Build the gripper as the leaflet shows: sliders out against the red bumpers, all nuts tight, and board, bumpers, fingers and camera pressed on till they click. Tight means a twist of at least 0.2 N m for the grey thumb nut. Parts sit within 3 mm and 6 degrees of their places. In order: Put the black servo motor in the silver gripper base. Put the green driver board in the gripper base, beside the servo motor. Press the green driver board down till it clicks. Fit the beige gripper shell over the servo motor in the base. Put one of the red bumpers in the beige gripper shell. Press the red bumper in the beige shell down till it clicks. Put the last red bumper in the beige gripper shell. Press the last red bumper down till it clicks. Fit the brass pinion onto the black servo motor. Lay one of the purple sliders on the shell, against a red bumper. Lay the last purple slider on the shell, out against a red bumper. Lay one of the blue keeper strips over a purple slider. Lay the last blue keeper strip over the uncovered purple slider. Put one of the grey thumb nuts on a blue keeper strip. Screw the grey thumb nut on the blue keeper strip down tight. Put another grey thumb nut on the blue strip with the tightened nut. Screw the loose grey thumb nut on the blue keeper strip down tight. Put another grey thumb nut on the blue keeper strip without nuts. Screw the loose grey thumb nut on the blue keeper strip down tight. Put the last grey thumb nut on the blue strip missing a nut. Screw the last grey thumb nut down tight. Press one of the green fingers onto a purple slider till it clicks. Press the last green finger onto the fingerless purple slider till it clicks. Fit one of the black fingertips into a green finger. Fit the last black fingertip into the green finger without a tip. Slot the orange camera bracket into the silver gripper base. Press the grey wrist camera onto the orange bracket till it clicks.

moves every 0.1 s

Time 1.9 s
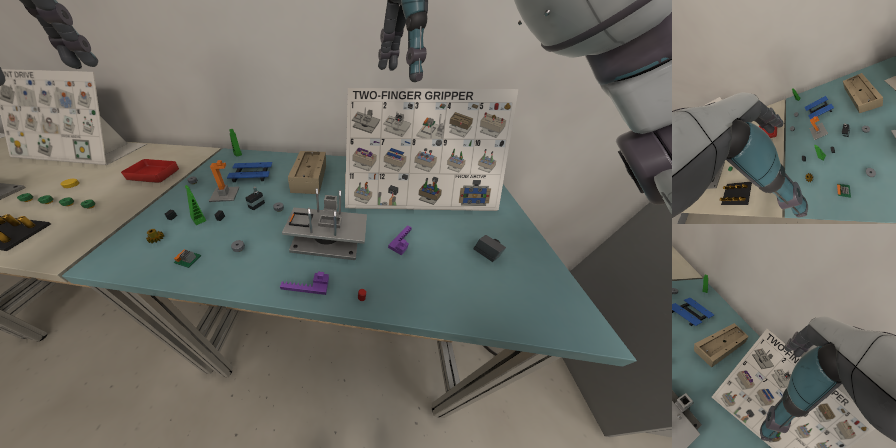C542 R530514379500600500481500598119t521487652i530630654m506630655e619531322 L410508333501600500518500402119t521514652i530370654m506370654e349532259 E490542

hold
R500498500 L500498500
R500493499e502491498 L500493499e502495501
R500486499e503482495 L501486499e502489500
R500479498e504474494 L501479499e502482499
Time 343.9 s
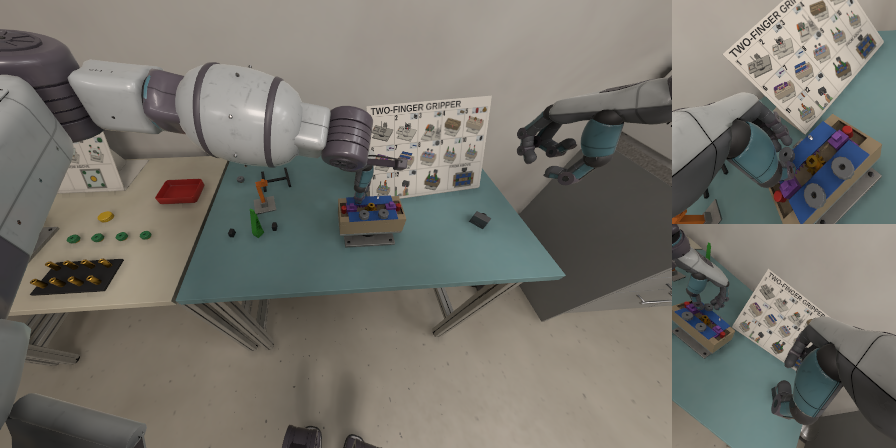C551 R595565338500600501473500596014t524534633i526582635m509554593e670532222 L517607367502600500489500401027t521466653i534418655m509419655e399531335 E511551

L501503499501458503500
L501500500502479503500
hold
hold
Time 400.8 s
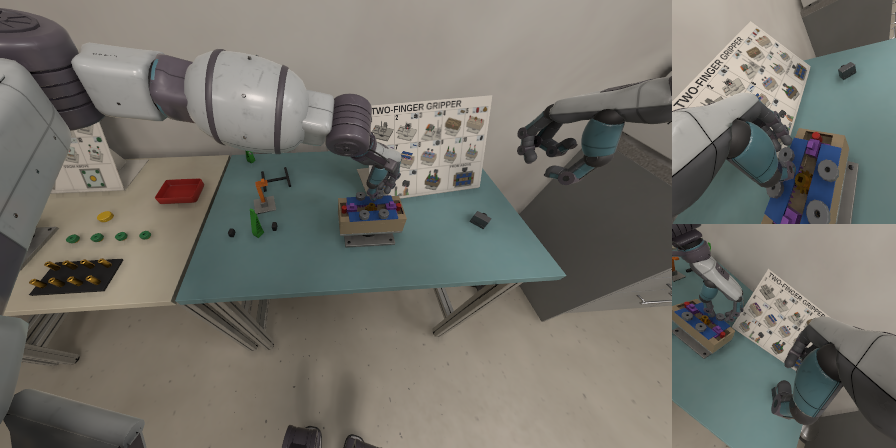C551 R595565338500600500473500596014t524534633i526582635m509554593e670532221 L530606368502600500439501421027t521466653i534418654m509418654e400527335 E511551

L502501499501449501500e543506516
L503501500501445501500
L502501500501443502500e562504517
L501501500501457502500
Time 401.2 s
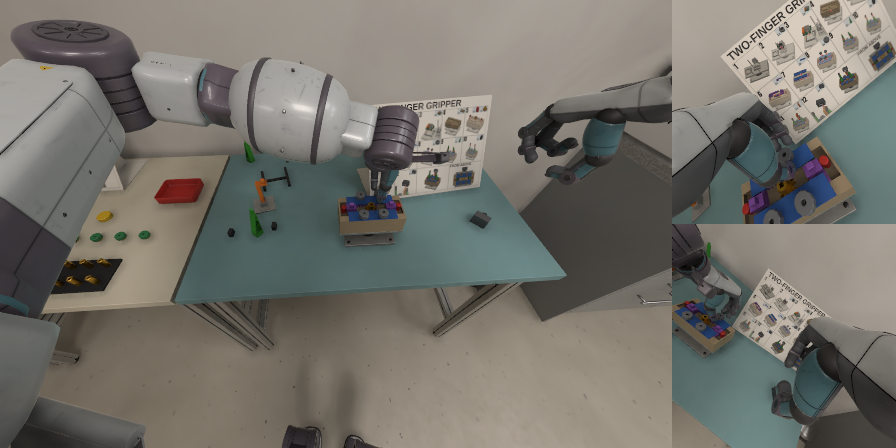C551 R595564337500600500473500596014t524534633i526582635m509554593e669531221 L530606368503600500509500400027t521466653i534418654m509418654e418529341 E511551

hold
L499501499501495502500
hold
hold
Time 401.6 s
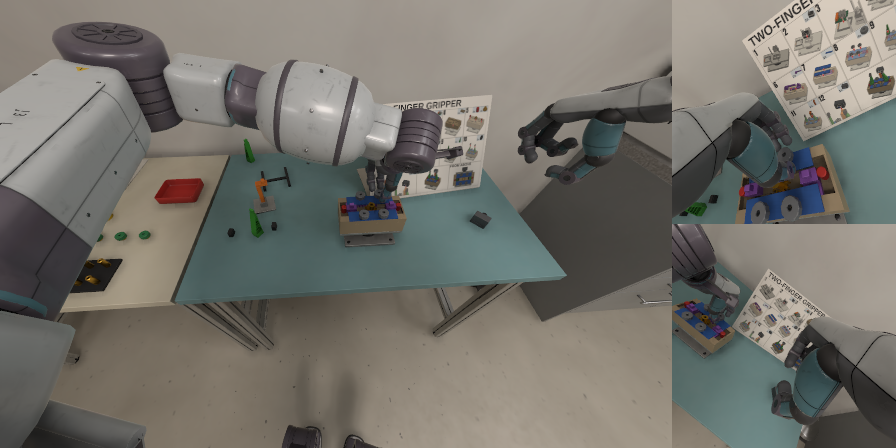C551 R595564337500600500473500596014t524534633i526582635m509554593e670531221 L530607367501600502527501404027t521466653i534418654m509418654e425530343 E511551

Lt500498500i500501500m500502500
L501500500500501501500t500495500i500504500m500505500
hold
L500500500500505500500t500496500i500504500m500505500
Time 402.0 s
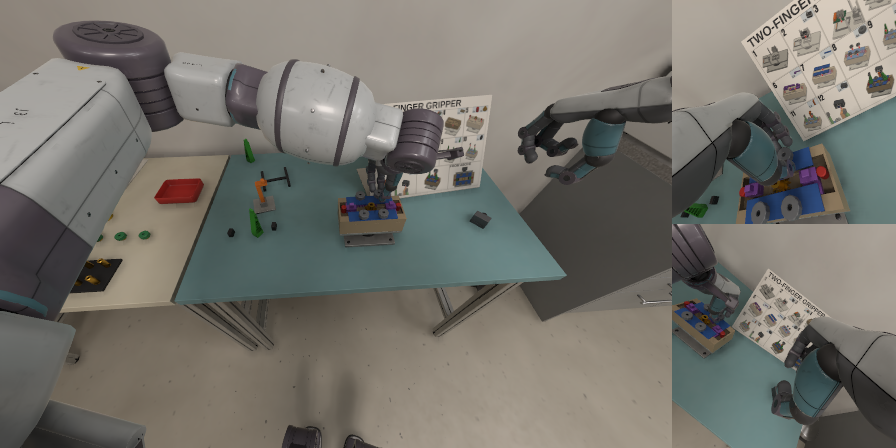C551 R595565337500600500473500596014t524534633i526582635m509554593e669531221 L530607367500600502526502404021t521463653i534421654m509421655e425530343 E511551

L499500500499523500500t500501500i500504500m500499500e475495494
L498501500499543500500m500499500
L498500500500554500500t500495499i499501500m500503499e445494485
L497502500500555499500t501484496i499504498m500509497e448497484
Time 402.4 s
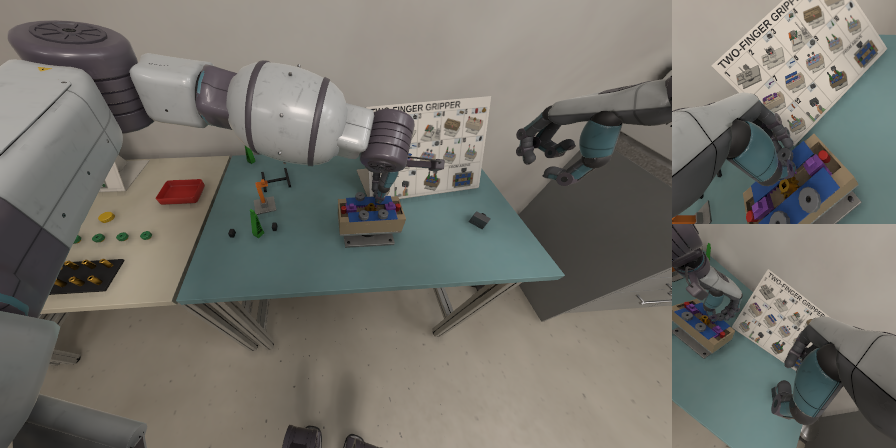C551 R595565338500600500473500596014t524534633i526582635m509554593e670532222 L530608368499600501478501402021t522464653i534424654m509421655e411529340 E511551

L499499500500549498500t502475492i498509496m499512495
L499499501499542498500t501476492i498511496m499511495e470488487
L499500501499539498500m499511496
L500499501499536499500t500478493m500510496e488485493
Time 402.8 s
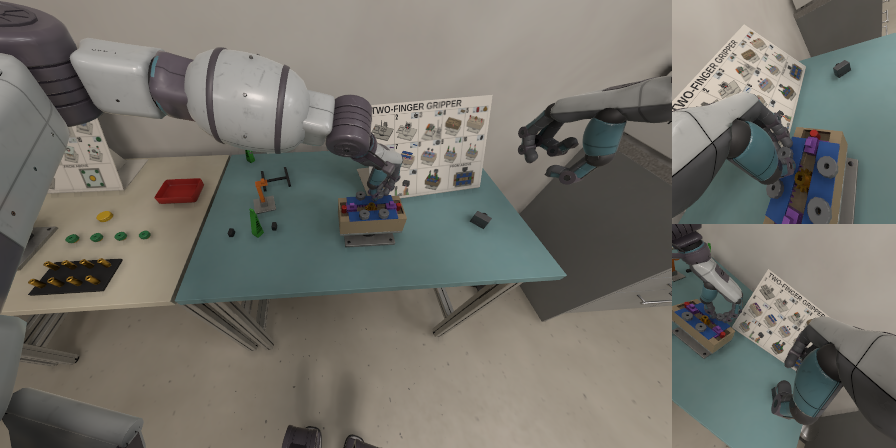C551 R595564337500600501473500596014t524534633i526582635m509554593e670531221 L530607367501600501425502434016t523461653i533424654m508424654e399524334 E511551

L500499501499531499500
L500499501499529499500
L500499501499528499500
L501499501499529499500t500480493i499510497m500509496e497528502
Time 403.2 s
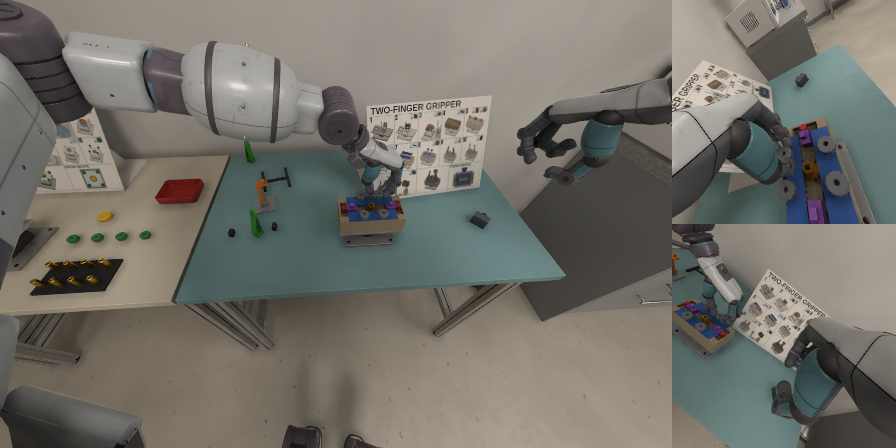C551 R595565338500600500473500596014t524534633i526582635m509554593e670532221 L530607368502600501405502470016t523461653i533424654m509424654e397523334 E511551

L501499501499530499500
L501499501499532499500t499480494i499509498m500509497
L501499501499533499500i499509497
L501499501499537500500
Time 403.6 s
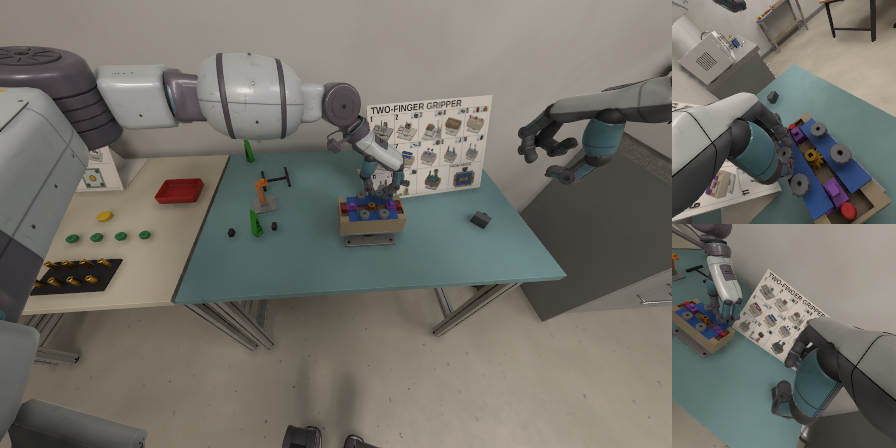C551 R595565337500600500473500596014t524534633i526582635m509554593e670531221 L530607368503600500401503513017t523461653i534424654m509423654e399536335 E511551

L502500501499542500500t499482494i499508497m499509496e533522512
L502500501499547501500t499483495
L502500501500553501500i498507498m499508497e554511515
L502500501500558501500t499484495
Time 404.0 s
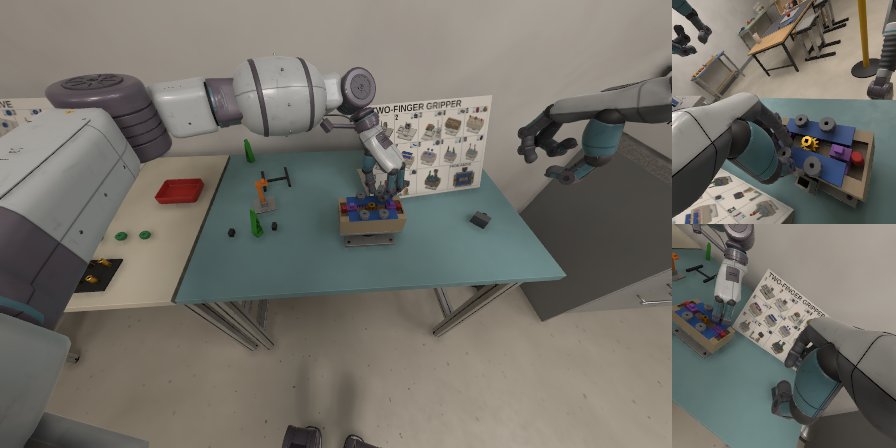C551 R595565337501600500473500596014t524534633i526582635m509554593e670531221 L530607368503600499428503569017t522460653i534424654m509423654e414544341 E511551

L503500500500560501500e568500513
L503500500500560502500
L503499500500560502500e565489507
L502500499500553503500e554477504
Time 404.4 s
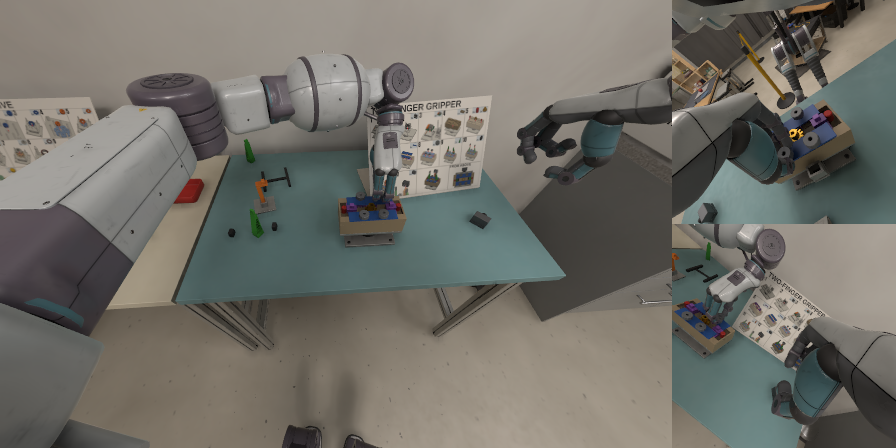C551 R595565338501600500473500596014t524534633i526582635m509554593e670532221 L530607368503600498503502600017t522460653i533423654m509423655e439544345 E511551

L502499499500532503500
hold
L500500499500502501500
hold
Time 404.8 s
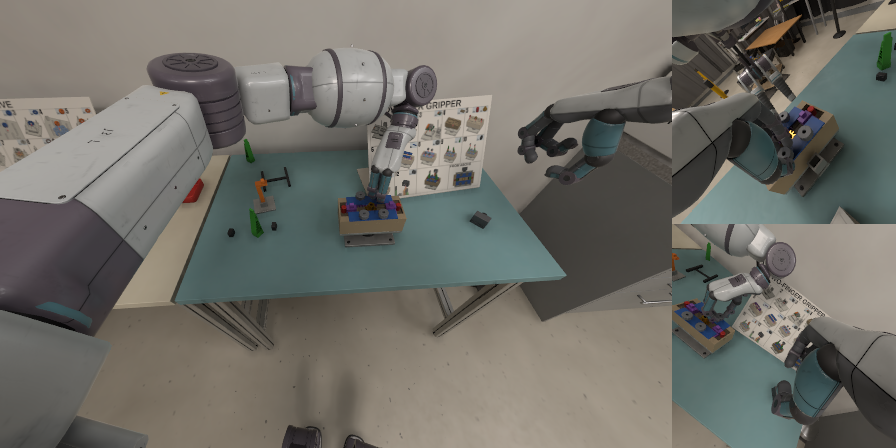C551 R595565337500600500473500596014t524534633i526582635m509554593e670531221 L530607368501600497531502595017t522461653i533423654m509423655e447539345 E511551

Lt498488497i499506498m500506498
Lt499495499i500503499m500503499
L501500499500499500500t501500500i500499500m500499500
hold
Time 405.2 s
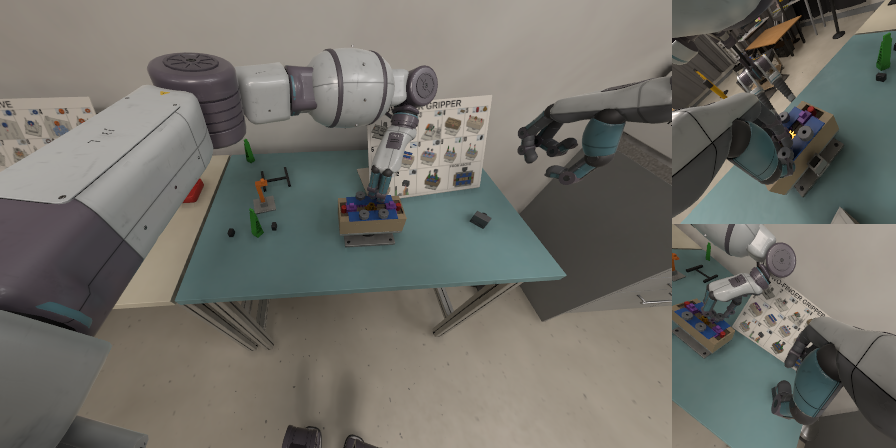C551 R595565337500600500473500596014t524534633i526582635m509554593e669531221 L530607368501600497530502595019t522462654i534423654m509423655e446539345 E511551

L501500500500498500500t500500499i500499500m500499500
L500500500500483500500t499500500i500499500m500499500e488499500
L500499500500463500500t499501500i500498500m500498500
L498498500500447500500t499503500i499496500m500497500e450502497
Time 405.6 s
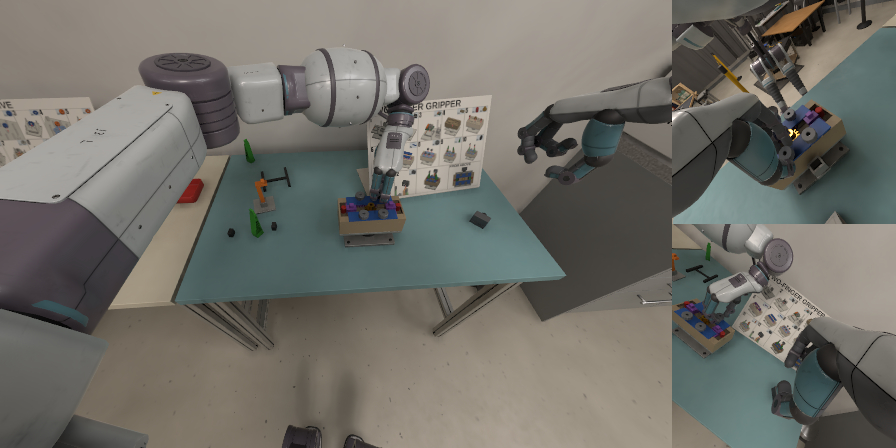C551 R595565338500600501473500596014t524534633i526582635m509554593e669532221 L530607368500600498507502600022t522463653i534420655m509421655e441539345 E511551

L497498499500442499500
L497497500500440498500t501502499i500499500e434498491
L498498500500440498500t500501500m500499500
L499498500500443498500e439488485
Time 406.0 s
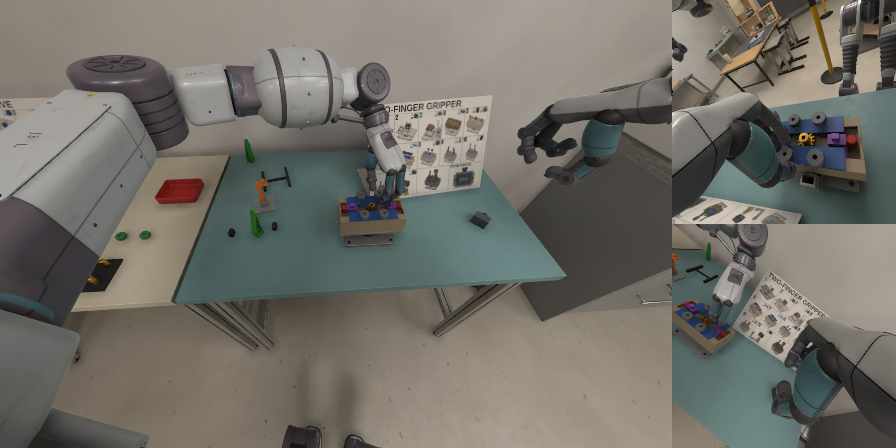C551 R595565337500600500473500596014t524534633i526582635m509554593e670532221 L530607369500600499432501573027t522466653i533418654m509419655e418538342 E511551

L500498499500448497500t499500500
L500498499500453497500e457477485
L499499499500460497500e471473488
L499499499500467498500
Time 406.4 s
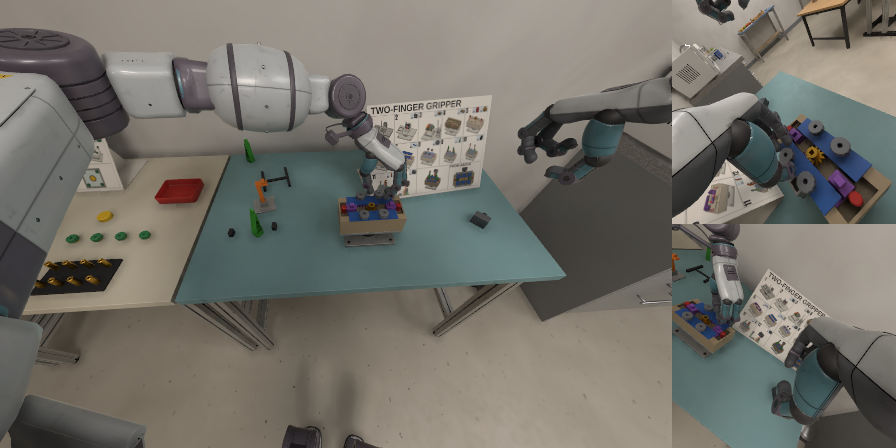C551 R595565337500600500473500596014t524534633i526582635m509554593e670532221 L530606368501600499401502516027t521466653i534419654m509419655e402529336 E511551

L500500499501470499500e490465492
L500501499501471499500
L500499500501472499500e503459494
L499499499500474499500e502470495
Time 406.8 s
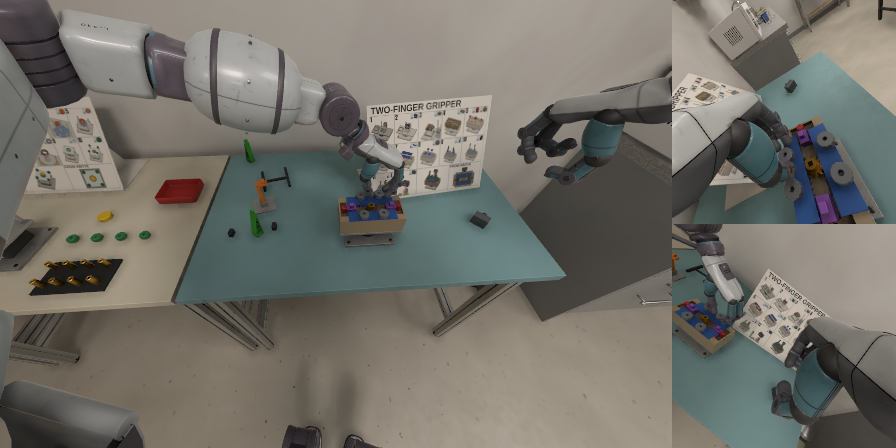C551 R595565337500600500473500596014t524534633i526582635m509554593e670532221 L530606368502600500403502476027t521466653i534419654m509419655e400515334 E511551

L500499499500475499500e498491498
Re500501499 L500500499501475500500e494515501
L500501499501471500500e492533503
L501499500501465500500e498543506
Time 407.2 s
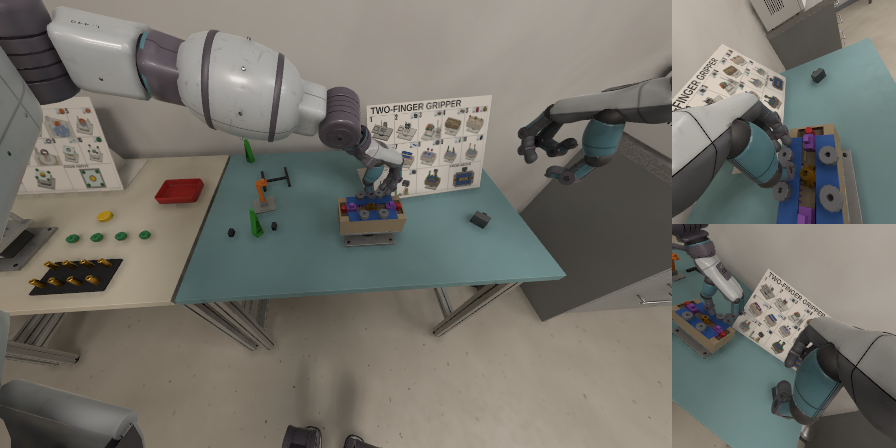C551 R595565337500600500473500596014t524534633i526582635m509554593e670532221 L530606368502600500418502443027t521466653i534419654m509419655e399518334 E511551

L501500500501459500500
L501501500501454500500
L502498501502450500500e539505514
L502501500501446501500
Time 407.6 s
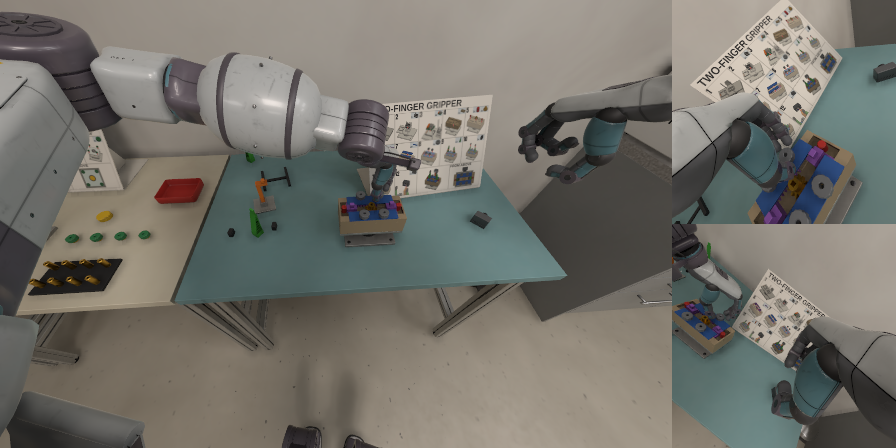C551 R595564337500600500473500596014t524534633i526582635m509554593e670532221 L530606368503600500467501406027t521466653i534419654m509419655e406527338 E511551

L502501500501443502500e562504517
L501503499500453502500
L501501499501475502500
hold
